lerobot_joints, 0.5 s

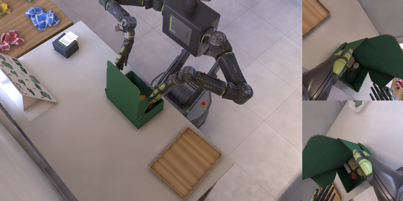R joints 89 52 -78 132 68 -62 165, 438 -39 1040, 24 92 -31, 57 -39 -73, 30, tips 55 104 75, 27 144 95, 4 154 102, -18 145 97, -40 123 85. L joints 72 66 -58 128 83 -60 136, 445 123 1040, 17 -94 -30, -60 -34 72, 30, tips 55 -104 75, 27 -144 95, 4 -153 101, -18 -147 96, -39 -121 88. Torso joints 358. Base. Camera 1124 794 2506, -36 -35 -87, -72 70 1
{"right_j1.pos": 89.5, "right_j2.pos": 52.5, "right_j3.pos": -77.6, "right_j4.pos": 132.0, "right_j5.pos": 67.7, "right_j6.pos": -62.0, "right_j7.pos": 165.1, "right_grip.pos": 31, "right_thumb_x.pos": 55.1, "right_thumb_y.pos": 103.7, "right_thumb_z.pos": 74.6, "right_index_x.pos": 26.6, "right_index_y.pos": 143.9, "right_index_z.pos": 95.3, "right_middle_x.pos": 4.2, "right_middle_y.pos": 153.8, "right_middle_z.pos": 101.5, "right_ring_x.pos": -17.7, "right_ring_y.pos": 144.6, "right_ring_z.pos": 97.0, "right_little_x.pos": -40.1, "right_little_y.pos": 122.6, "right_little_z.pos": 85.0, "left_j1.pos": 71.9, "left_j2.pos": 66.4, "left_j3.pos": -57.8, "left_j4.pos": 127.9, "left_j5.pos": 83.2, "left_j6.pos": -60.4, "left_j7.pos": 136.5, "left_grip.pos": 31, "left_thumb_x.pos": 55.4, "left_thumb_y.pos": -103.8, "left_thumb_z.pos": 74.8, "left_index_x.pos": 27.2, "left_index_y.pos": -144.4, "left_index_z.pos": 94.9, "left_middle_x.pos": 4.3, "left_middle_y.pos": -153.4, "left_middle_z.pos": 100.8, "left_ring_x.pos": -17.9, "left_ring_y.pos": -146.8, "left_ring_z.pos": 95.6, "left_little_x.pos": -39.4, "left_little_y.pos": -121.0, "left_little_z.pos": 87.8, "t1.pos": 358.0, "forward.pos": 0.0, "left.pos": 0.0, "turn_left.pos": 0.0}

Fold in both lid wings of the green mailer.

{"right_j1.pos": 89.3, "right_j2.pos": 56.1, "right_j3.pos": -76.9, "right_j4.pos": 129.3, "right_j5.pos": 75.2, "right_j6.pos": -58.3, "right_j7.pos": 152.8, "right_grip.pos": 31, "right_thumb_x.pos": 55.7, "right_thumb_y.pos": 103.7, "right_thumb_z.pos": 74.3, "right_index_x.pos": 25.9, "right_index_y.pos": 142.6, "right_index_z.pos": 98.0, "right_middle_x.pos": 4.2, "right_middle_y.pos": 153.6, "right_middle_z.pos": 101.7, "right_ring_x.pos": -17.8, "right_ring_y.pos": 144.7, "right_ring_z.pos": 96.8, "right_little_x.pos": -39.9, "right_little_y.pos": 122.3, "right_little_z.pos": 85.7, "left_j1.pos": 71.1, "left_j2.pos": 68.1, "left_j3.pos": -56.6, "left_j4.pos": 123.7, "left_j5.pos": 90.9, "left_j6.pos": -59.8, "left_j7.pos": 124.3, "left_grip.pos": 31, "left_thumb_x.pos": 55.5, "left_thumb_y.pos": -104.2, "left_thumb_z.pos": 75.0, "left_index_x.pos": 26.5, "left_index_y.pos": -142.7, "left_index_z.pos": 97.9, "left_middle_x.pos": 4.3, "left_middle_y.pos": -153.4, "left_middle_z.pos": 101.8, "left_ring_x.pos": -18.0, "left_ring_y.pos": -147.1, "left_ring_z.pos": 95.5, "left_little_x.pos": -40.1, "left_little_y.pos": -122.9, "left_little_z.pos": 84.9, "t1.pos": 358.0, "forward.pos": 0.0, "left.pos": -0.1, "turn_left.pos": 0.0}
